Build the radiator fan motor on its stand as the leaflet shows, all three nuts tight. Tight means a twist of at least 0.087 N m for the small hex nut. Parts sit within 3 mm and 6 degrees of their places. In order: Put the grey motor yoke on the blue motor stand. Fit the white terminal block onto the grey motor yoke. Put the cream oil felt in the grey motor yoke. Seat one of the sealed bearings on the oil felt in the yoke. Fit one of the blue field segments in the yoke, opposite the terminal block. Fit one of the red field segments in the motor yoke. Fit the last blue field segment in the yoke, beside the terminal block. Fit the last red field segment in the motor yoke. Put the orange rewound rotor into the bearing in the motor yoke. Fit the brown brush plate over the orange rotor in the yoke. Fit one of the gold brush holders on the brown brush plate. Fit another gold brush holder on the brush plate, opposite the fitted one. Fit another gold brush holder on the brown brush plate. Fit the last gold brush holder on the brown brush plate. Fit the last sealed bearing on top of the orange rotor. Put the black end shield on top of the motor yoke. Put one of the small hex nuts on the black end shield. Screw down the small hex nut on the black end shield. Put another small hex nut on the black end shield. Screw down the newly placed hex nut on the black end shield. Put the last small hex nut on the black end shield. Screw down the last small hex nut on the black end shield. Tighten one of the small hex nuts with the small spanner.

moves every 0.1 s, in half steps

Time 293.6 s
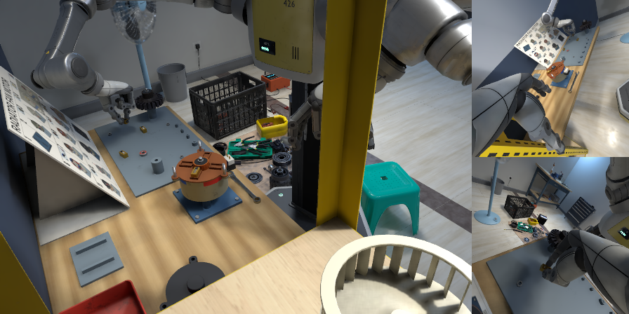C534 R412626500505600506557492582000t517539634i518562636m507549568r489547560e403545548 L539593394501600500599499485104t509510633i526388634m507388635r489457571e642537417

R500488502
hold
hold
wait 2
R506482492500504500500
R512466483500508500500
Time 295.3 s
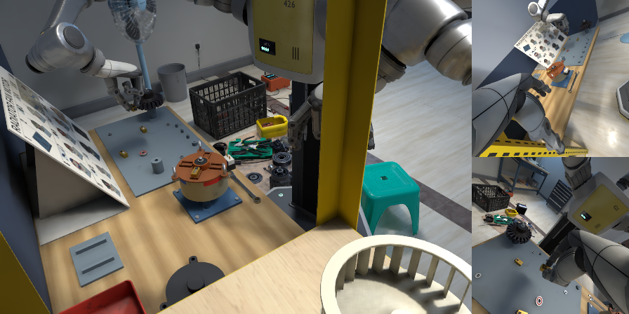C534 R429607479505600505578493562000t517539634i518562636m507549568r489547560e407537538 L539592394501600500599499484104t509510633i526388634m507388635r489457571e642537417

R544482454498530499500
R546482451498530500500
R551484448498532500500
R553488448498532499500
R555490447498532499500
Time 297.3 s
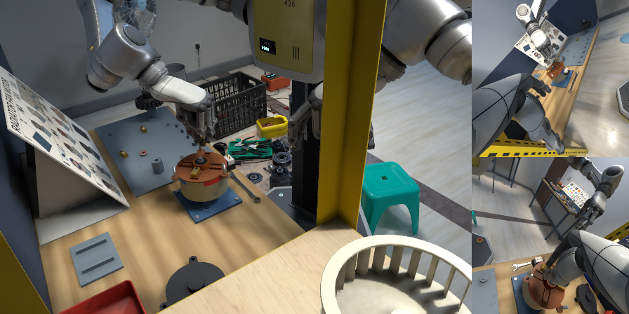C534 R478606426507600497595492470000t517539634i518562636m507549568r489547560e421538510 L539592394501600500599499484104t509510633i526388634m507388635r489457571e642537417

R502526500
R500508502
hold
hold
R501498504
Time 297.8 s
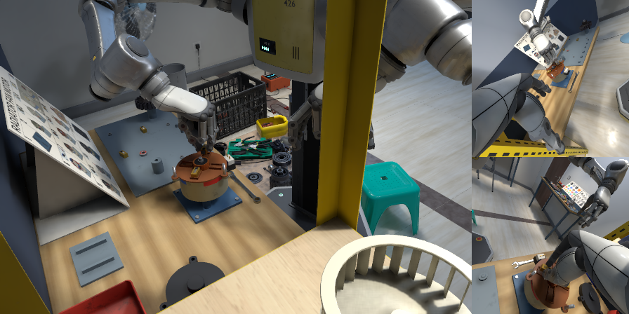C534 R478610426507600497595492470000t517539634i518562636m507549568r489547560e421540509 L540592394501600500599499485104t509510633i526388634m507388635r489457571e642537417

R500500502
R500502502
hold
R499502504t503510497
R499504502t503510497
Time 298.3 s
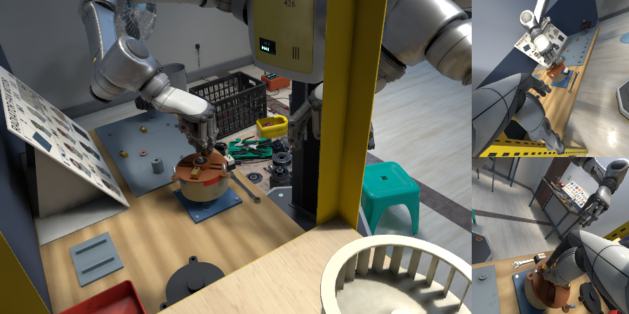C534 R478611425507600497595492470000t517539634i518562636m507549568r489547560e421541509 L539593394501600500599499484104t509510633i526388634m507388635r489457571e642537417

R499504502t503510497
R500504502t503510497
R500504502t503510497
R500502502t503510497
R501502504t503510497
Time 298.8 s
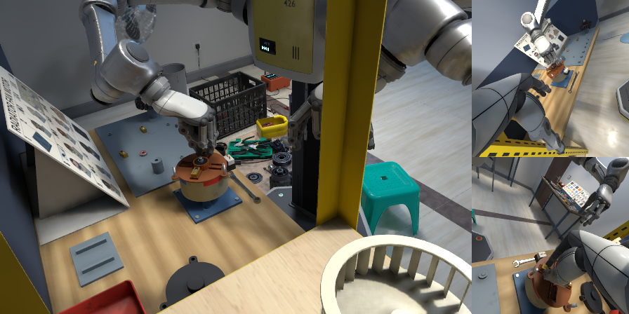C534 R478612425507600497595492470000t517539634i518562636m507549568r489547560e421542509 L539593394501600500599499484104t509510633i526388634m507388635r489457571e642537417

R501502504t503510497
R500502502t503509497
Rt503509497
Rt503509497
R499498504t504510497
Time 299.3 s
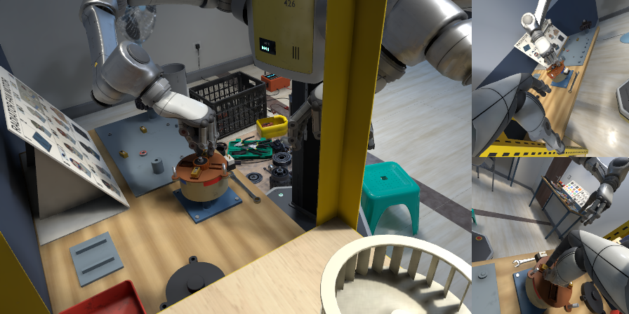C534 R478613425507600497595492470000t517539634i518562636m507549568r489547560e421542509 L539593394501600500599499485104t509510633i526388634m507388635r489457571e642537417

Rt504510497
Rt504510497
Rt504509497
Rt502505499i501495498
Rt500500501i500499500
Rt500499500i500501500
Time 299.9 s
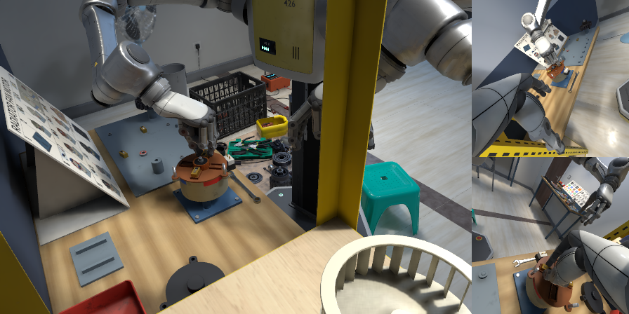C534 R478613425507600497595492470002t516538634i518563636m507549568r489547560e421542509 L539593394501600500599499485104t509510633i526388634m507388635r489457571e642537417

hold
Rt500499499i500501500
Ri500501500
Rt499495500i499505500m500500501r500500501
Rt499494500i499507499m500499506r500498505
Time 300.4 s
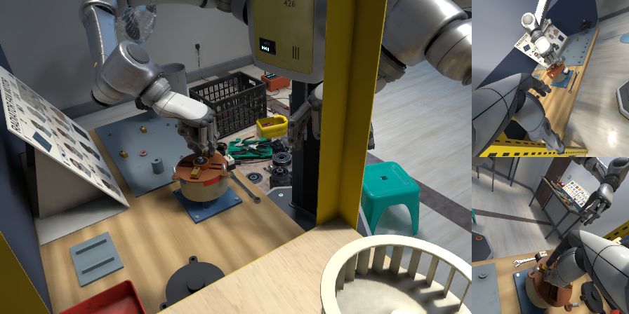C534 R478613425507600497595492470005t516536634i517565636m507549568r489547560e421542509 L539593394501600500599499484104t509510633i526388634m507388635r489457571e642537417

Rm500498508
Ri499503500m499498508r500499506
Rm499500506r500499506
Rm500500502r500499505
Rm500500502r500499504
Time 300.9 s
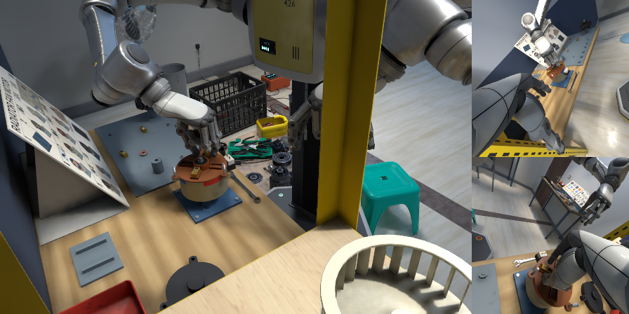C534 R478613425507600497595492470012t515531634i516571636m507547578r489544569e421542509 L539593394501600500599499484104t509510633i526388634m507388635r489457571e642537417

Rm500500502r500499502
R500496502
R500490502
R501482504
R499478504
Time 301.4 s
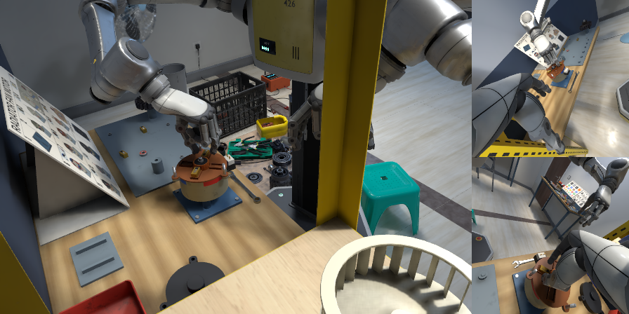C534 R478610425507600497595492470012t515531634i516571636m507547580r489543571e421541509 L539593394501600500599499484104t509510633i526388634m507388635r489457571e642537417

R499476504
R499476504
R497478505
R497482505
R497488505
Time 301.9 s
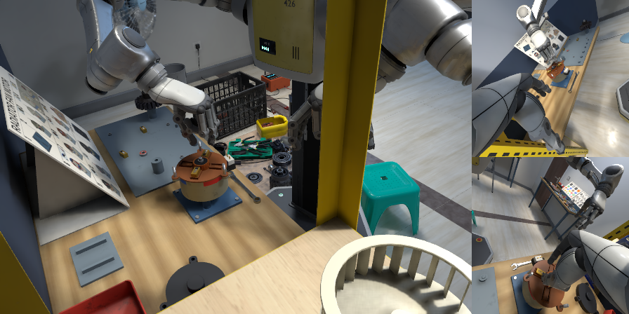C534 R478605426507600497595492470012t515531634i516571636m507547580r489543571e421538510 L539593394501600500599499485104t509510633i526388634m507388635r489457571e642537417

hold
R500496502
hold
hold
R488494519500496500500e496494509
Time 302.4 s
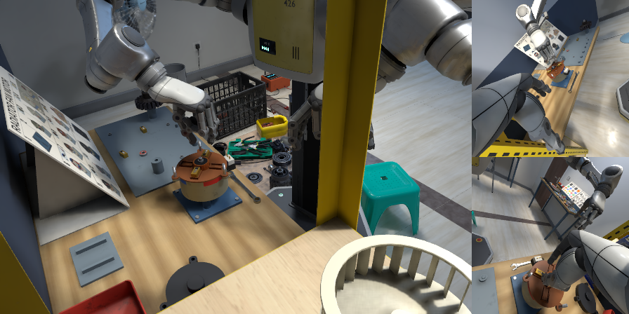C534 R477605426507600497595492470012t515531634i516571636m507547580r489543571e421537510 L539593394501600500599499484104t509510633i526388634m507388635r489457571e642537417

R476490537500490500500
R468490547500486500500
R465490550500486500500
R464492554502484500500
R463496557502482500500
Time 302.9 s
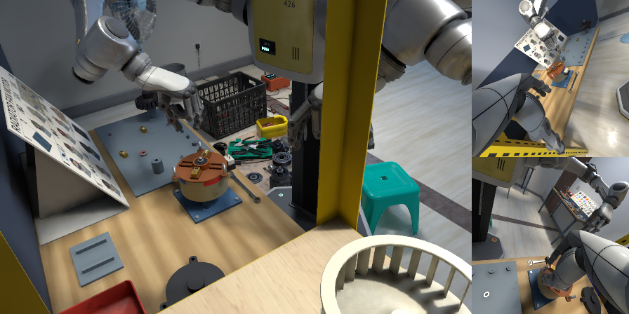C534 R468602439508600497598492483012t515531634i516571636m507547580r489543571e416536519 L539592394501600500599499484104t509510633i526388634m507388635r489457571e642537417

R459496560502480500500
R456498563502480500500
R452500564502478500500
R451502566502474500500
R452506570502474501500
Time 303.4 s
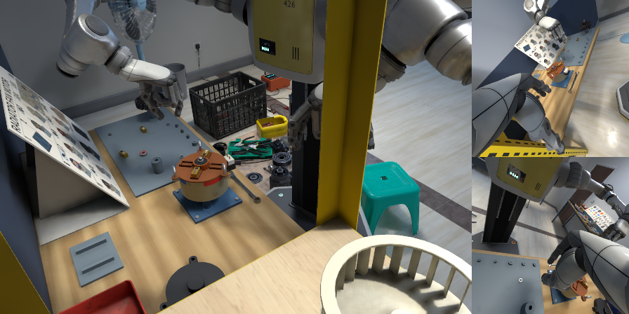C534 R455603456509600499600492504012t515531634i516571636m507547580r489543571e410537531 L539592394501600500599499484104t509510633i526388634m507388635r489457571e642537417

R452508572502474501500
R451508574502474500500e486500536
R448510573500474500500
R448512573502472501500
R450512570502472501500
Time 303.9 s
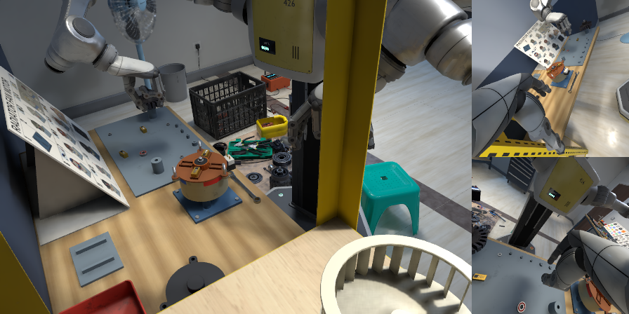C534 R441606475508600501596492528012t515531634i516571636m507547580r489543571e406537543 L539592394501600500599499485104t509510633i526388634m507388635r489457571e642537417

R455514567502474500500
R458516564502476500500
R461518559502478501500
R464522554502480501500
R465536550502484501500
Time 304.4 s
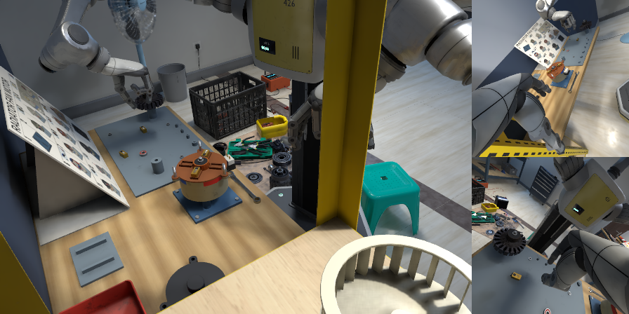C534 R430611491508600503588492547012t515531634i516571636m507547580r489543571e403539552 L539592394501600500599499484104t509510633i526388634m507388635r489457571e642537417

R470548545500490502500
R477552533500494500500e496520507
R486552520500496500500
R496550509
R500544506
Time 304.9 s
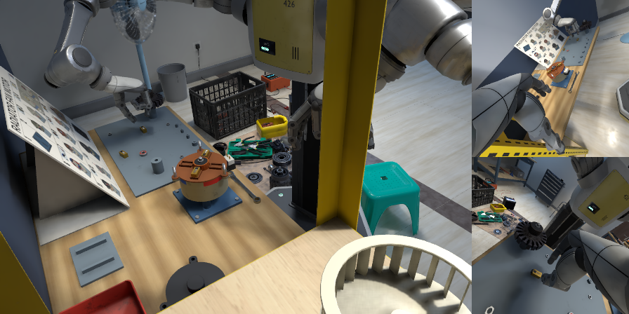C534 R425626496508600504586492551012t515531634i516571636m507547580r489543571e402545555 L539592394501600500599499485104t509510633i526388634m507388635r489457571e642537417

R500526506
hold
hold
hold
hold
R500502502
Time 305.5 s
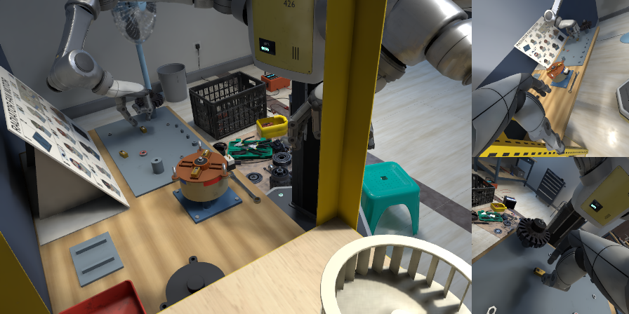C534 R425628497507600503586492551012t515531634i516571636m507547580r489543571e401547555 L539592394501600500599499484104t509510633i526388634m507388635r489457571e642537417

R501504504
R501506506500498500500
R500506506
R500508506
R500508506
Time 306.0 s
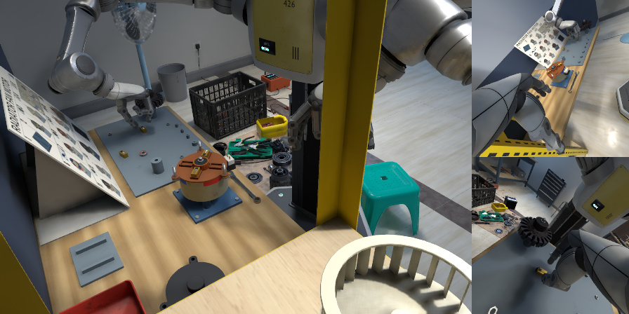C534 R425630497507600504585492552012t515531634i516571636m507547580r489543571e401548555 L539592394501600500599499484104t509510633i526388634m507388635r489457571e642537417

R501510506
R501510506
R501510504
R500508502
R500508500
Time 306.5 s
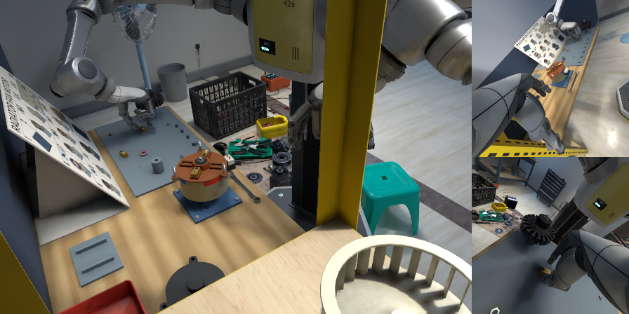C534 R425633498507600504585492552012t515531634i516571636m507547580r489543571e401549554 L539592394501600500599499485104t509510633i526388634m507388635r489457571e642537417

R500508502
R500506502
R500504502
R501502504
hold
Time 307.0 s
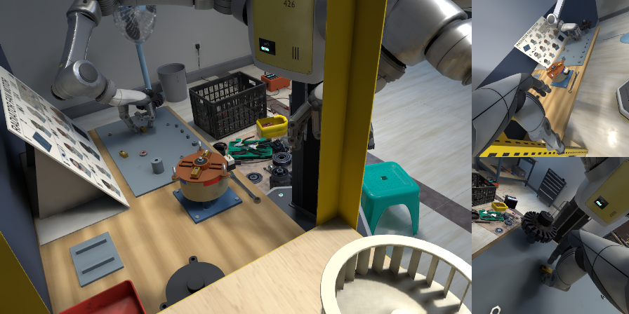C534 R425634498507600504585492552012t515531634i516571636m507547580r489543571e401550554 L539592394501600500599499484104t509510633i526388634m507388635r489457571e642537417

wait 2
Rt500502501i500495500
Rt501504501i501493500
Ri501493500
Rt501507500i501493500
R500500502t501507500i501494500
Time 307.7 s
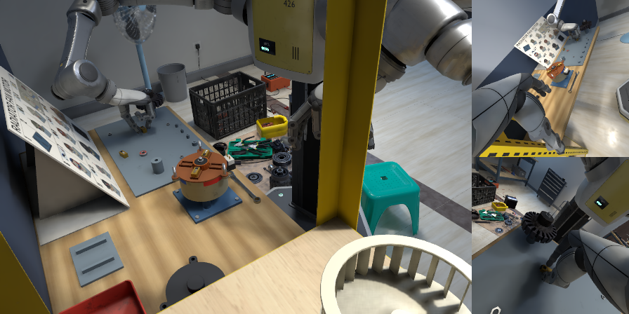C534 R425634498507600504585492552005t516535635i517564636m507547580r489543571e401550554 L539592394501600500599499485104t509510633i526388634m507388635r489457571e642537417

Rt501507500i501493500
Rt500504499i500496499
Rt501507497i501491497m500500498r500500498
Rt501511496i502488495m500500496r500500497
Rt501512496r500500497
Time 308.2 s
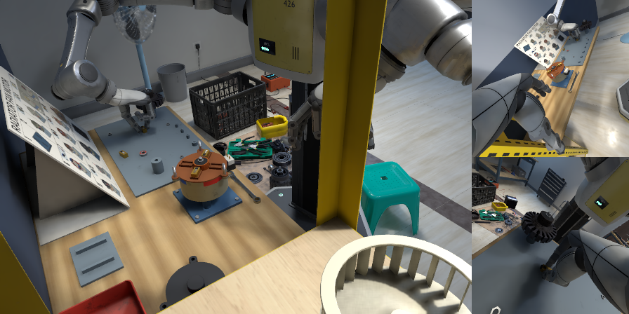C534 R425634498507600504585492552001t516537635i517560636m507547578r489543570e401550554 L539593394501600500599499485104t509510633i526388634m507388635r489457571e642537417

Rt501514496i502488496m500500497r500500497
Rt501513496m500500497r500500497
Rt501513496m500500497r500500497
hold
Rt501512497m500500497r500501497
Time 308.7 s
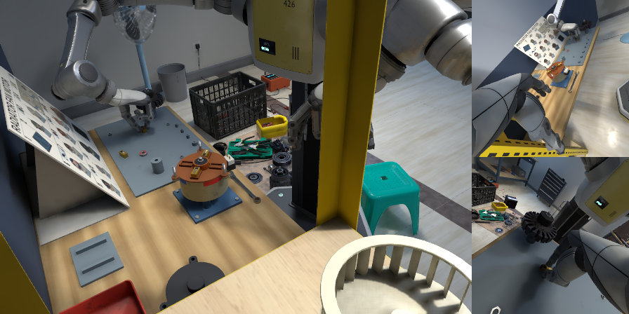C534 R425634498507600504585492552000t516538635i517561636m507547574r489543565e401550554 L539592394501600500599499484104t509510633i526388634m507388635r489457571e642537417

Rt501512497m500500497
Rt501512497m500500497r500501497
Rt501512496m500500497r500501498
Rt501512496m500501497r500501498
R500496502t501512496
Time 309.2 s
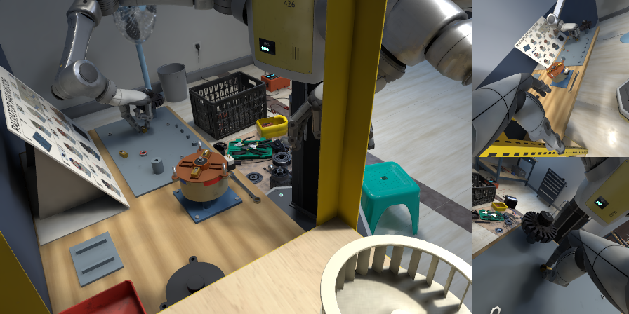C534 R425634498507600504585492552000t516538635i517561636m507548569r489545561e401550554 L539592394501600500599499485104t509510633i526388634m507388635r489457571e642537417

R500490502t501512496r499501499
R500484502t501512497m500501499
R500480502t501512497
R500480500t501512497
R500480500t501513496
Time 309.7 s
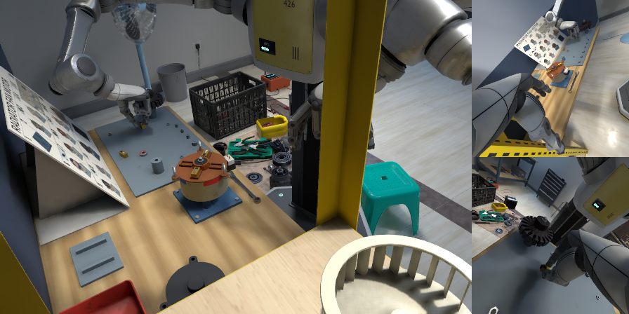C534 R425630498507600504585492552001t516537635i517561636m507549568r488546560e401548555 L539592394501600500599499484104t509510633i526388634m507388635r489457571e642537417

R498478500t501513496
R499478502t501513496
R500478502t501512496
R500482502t501512496
R500488502t501512496
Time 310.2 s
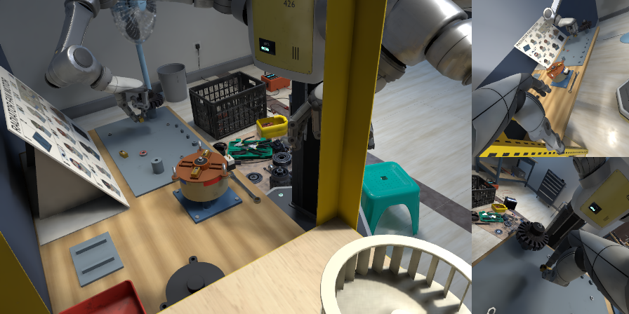C534 R425625497507600503585492552001t516538635i517561636m507549568r488546560e402546555 L539592394501600500599499484104t509510633i526388634m507388635r489457571e642537417

Rt501512496
R500498502t501512497
Rt501512497
Rt501512497
R502492501500496500500t501513496
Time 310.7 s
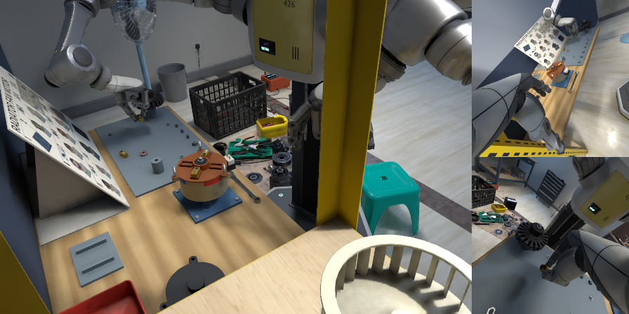C534 R425624497507600504585492552001t516537635i517561636m507549568r488546560e402545555 L539592394501600500599499484104t509510633i526388634m507388635r489457571e642537417

R505482497500488500500t501513496
R507474494500480500500t501512496
R507472494500478502500t501512496
R509470494500478502500t501512496e508478473
R509470494500478500500t501512496e510478473
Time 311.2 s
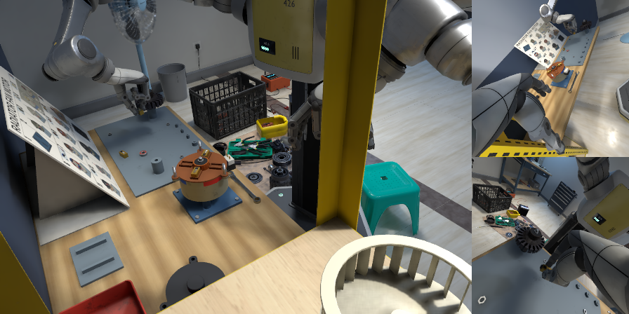C534 R427617495506600505574492567001t516537635i517561636m507549568r488546560e403541551 L539592394501600500599499484104t509510633i526388634m507388635r489457571e642537417

R507470494498476500500t501512497
R508472492498474500500t501512497
R508474492500474500500t501512497
R510476491500474500500t501513496
R510478491500474502500t501512496
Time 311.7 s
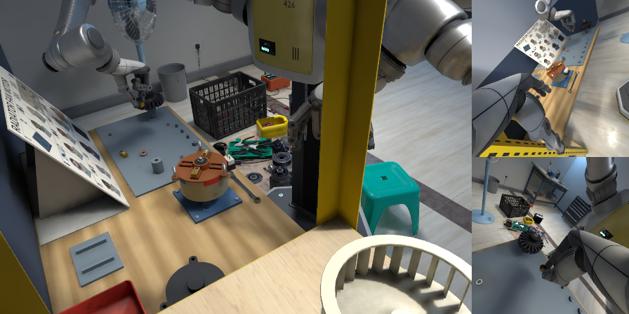C534 R429610492505600505555493583001t516537635i517561636m507549568r488546560e405537544 L539592394501600500599499485104t509510633i526388634m507388635r489457571e642538417

R510480491500472502500t501512496
R510484491500470500500t501512496
R510488491500470500500t501512496
R510490489500470500500t501512497e515482467
R512490489500470500500t501512497e522470464
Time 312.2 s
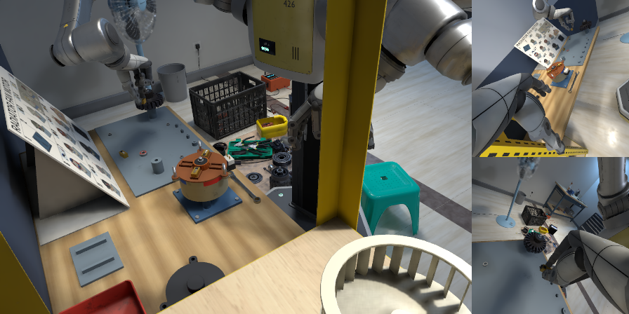C534 R431607489503600506529493595002t516537635i517560636m507549568r488546560e409533537 L539592394501600500599499484104t509510633i526388634m507388635r489457571e642537417

R512490489500470500500t501512497e526464463
R514490488498468500500t501512496e528462464
R512490489498466500500t501512496e525468467
R512490489500466500500t501512496e525474469
R514490488500466500500t501512496e529470468
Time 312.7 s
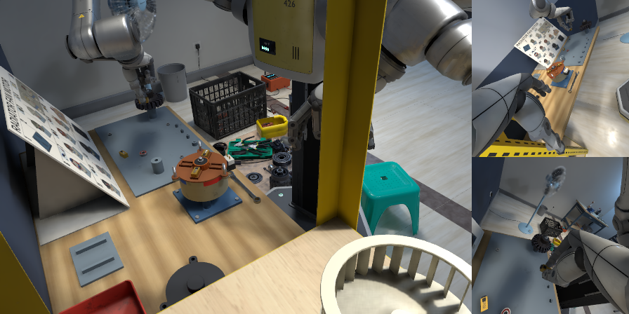C534 R434605485501600507498493600001t516537635i517560636m507549568r488546560e416523528 L539593394501600500599499484104t509510633i526388634m507388635r489457571e642537417

R514492488500466502500t501512497e528472470
R514492488500466502500t501512497e522480474
R514494488500466500500t501512497e519488479
R513494486500466500500t501512496
R513494484498464500500t501512496e521486478
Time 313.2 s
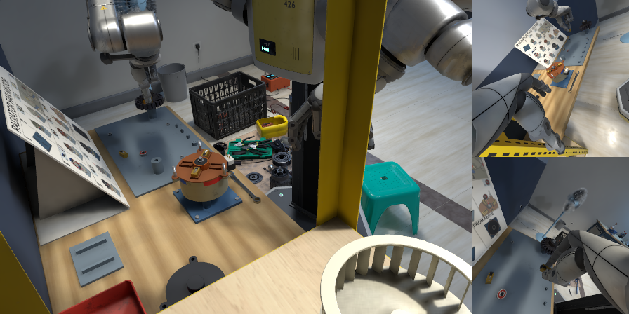C534 R438603480498600507466493594001t516537635i517560636m507549568r488546560e422518522 L539592394501600500599499484104t509510633i526388634m507388635r489457571e642537417

R513496484498464500500t501512496e529472476
R513496486500464500500t500512496e532470478
R515496486500464500500t500512497
R515496484498464500500t500512497
R513494484498464500500t500512497
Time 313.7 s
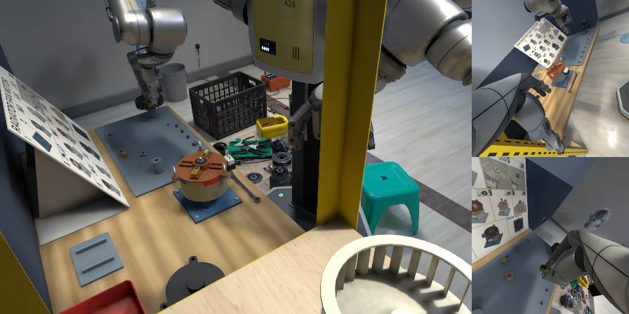C534 R441602475496600505436494576002t516537635i517560636m507549568r488546560e429512518 L540593394501600500599499484104t509510633i526388634m507388635r489457571e642537417

R513494484500464500500t501512496
R515496484500462500500t500512496
R514496482500462500500t500512496
R512496481498464500500t500512496
R511496479498464500500t500512497
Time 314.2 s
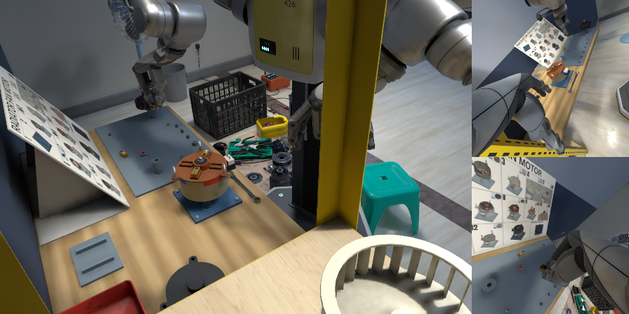C534 R445602469495600504413494549001t516537635i517560636m507549568r488546560e432509516 L540593394501600500599499484104t509510633i526388634m507388635r489457571e642537417

R511496479500464500500t500512497
R511496479500464500500t500512497e513490495
R513496476498464500500t500512496e512490497
R513496476498464500500t500512496e506494499
R511496477498464500500t500512496e504494499
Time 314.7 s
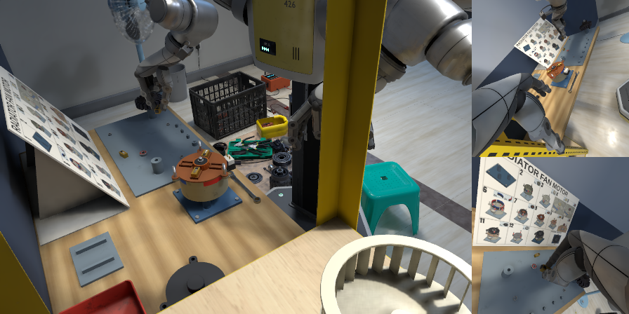C534 R448601461494600502402493516001t516537635i517560636m507549568r488546560e435507515 L540592394501600500599499485104t509510633i526388634m507388635r489457571e642537417

R511498477500464500500t500512496i502487495e496502501
R513498476500464500500t500512497e490510500
R512496474498464499500t500512497
R512498474498464499500t501513497i502488496
R514500474498466500500t501513496i502489496
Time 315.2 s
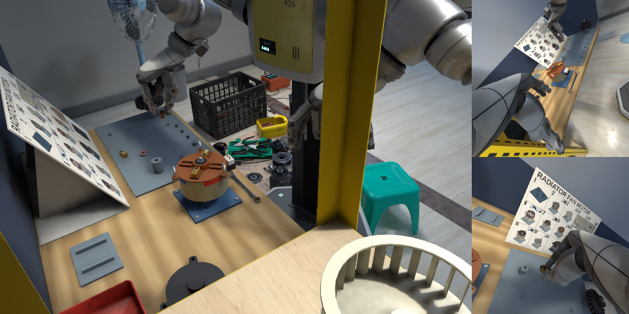C534 R451601453494600500402494482002t516537635i517560636m507549568r488546560e433507515 L539593394501600500599499484104t509510633i526388634m507388635r489457571e642537417

R514498474500466500500t501513496
R514498474500466500500t501513496
R514500474498466499500t501513496i502488496
R514500474498468499500t501513496
R514500474498468500500t501513496
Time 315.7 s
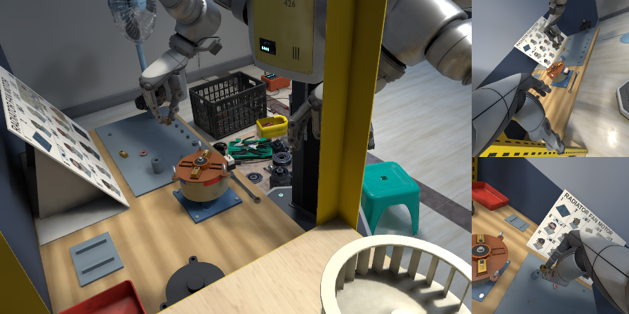C534 R456601445494600498413494452001t516537635i518560636m507549568r488546560e432508516 L539592394501600500599499485104t509510633i526388634m507388635r489457571e642537417

R516498473498468500500t501512496
R516498473498468499500t501512496
R516498471498470499500t501512496
R514500472500470498500t501512497
R514500472500470498500t501512497
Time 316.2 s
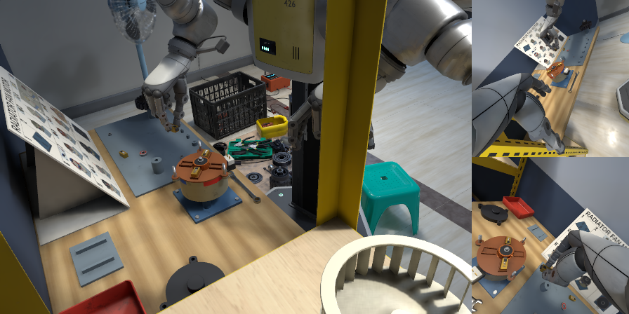C534 R460601436495600497431494428002t516537635i518560636m507549568r488546560e431511516 L539592394501600500599499485104t509510633i526388634m507388635r489457571e642537417

R514498472498472500500t501512497
R514498472498474500500t501513497e499508494
R514500472498474499500t501513496e497512495
R514502472498474499500t501513496
R514504472500474498500t501513496
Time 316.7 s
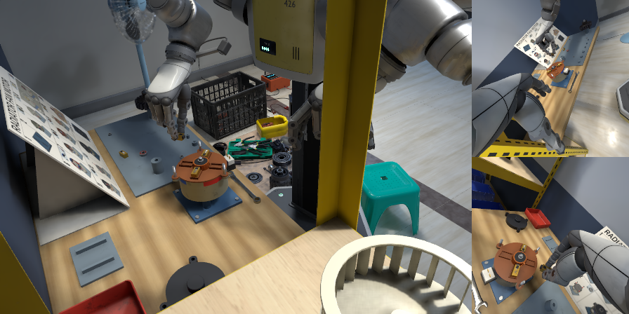C534 R464602427496600495451494413001t516537635i518560636m507549568r488546560e430513515 L540592394501600500599499485104t509510633i526388634m507388635r489457571e642537417

R515506467500476498500t501512496
R515510467500476500500t501512496
R511514470502478500500t501512496
R507520478501484498500t501512496
R505530488500490498500t501512497
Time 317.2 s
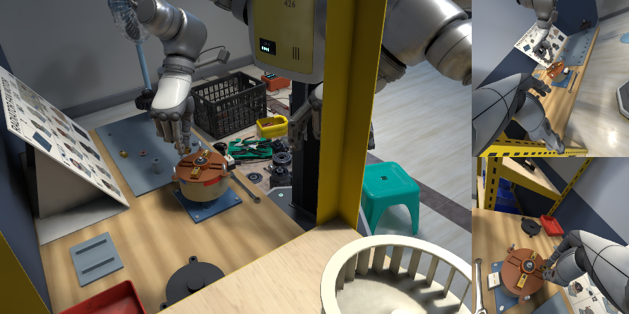C534 R468607419497600497469496405001t516537635i518560636m507549568r488546560e429520510 L540593394501600500599499485104t509510633i526388634m507388635r489457571e642537417

R502528500t501512497
R500512502t501512497
R501502504t501513496
Rt501513496
Rt501513496
Rt501512496
R499500504t501512496
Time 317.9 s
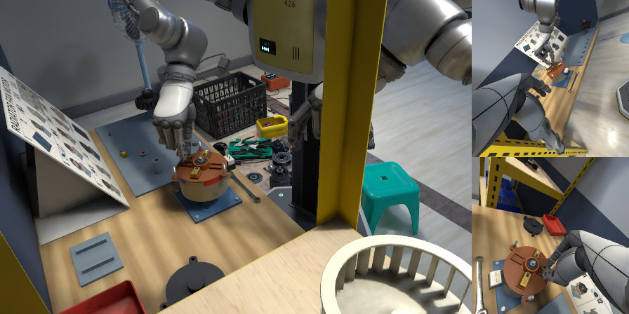C534 R468610419498600496470495405001t516537635i518560636m507549568r488546560e429522509 L539592394501600500599499484104t509510633i526388634m507388635r489457571e642537417

R499502504t501512496
R499504504t501512497
R499504504t501512497
R499504504t501512497
R501506504t501513496
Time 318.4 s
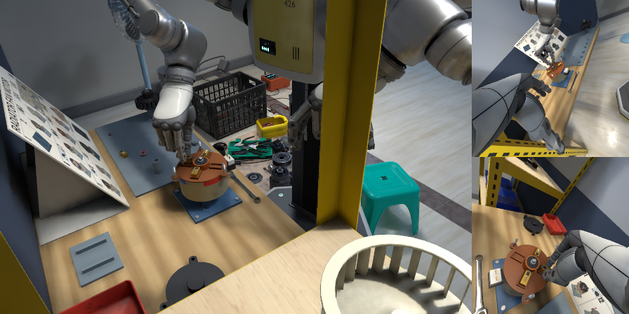C534 R467611419498600496470495405002t516537635i518560636m507549568r488546560e428523509 L539593394501600500599499484104t509510633i526388634m507388635r489457571e642537417

R500506502
R500504502
R501502504
R501504504
hold
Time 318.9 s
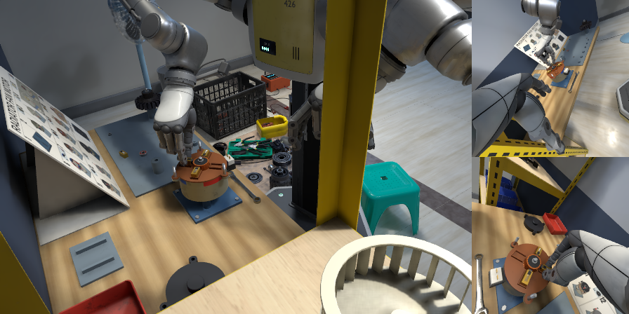C534 R468612419498600496470495405001t516538635i518560636m507549568r488546560e428524509 L540592394501600500599499485104t509510633i526388634m507388635r489457571e642537417

R499498504
hold
hold
hold
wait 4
R500500502
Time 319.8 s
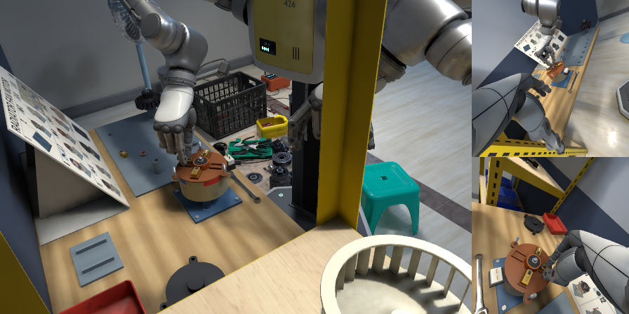C534 R468612419498600496470495405001t516538635i518561636m507549568r488546560e428524509 L539593394501600500599499484104t509510633i526388634m507388635r489457571e642537417

hold
hold
Rt501509498i501490497
Rt500503499i500497499
Rt500499500i500501500
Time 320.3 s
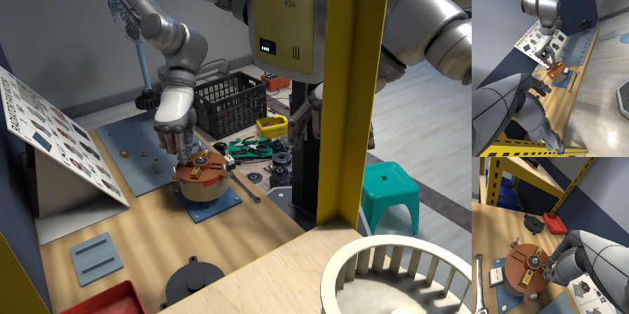C534 R468612419498600496470495405002t516537635i517561636m507549567r488546560e428524508 L540592394501600500599499485104t509510633i526388634m507388635r489457571e642537417

hold
R499500502i500501500
Rt500499500i500501500
Rt500497500i500503500
Rt499494499i499508499m500499503r500499503
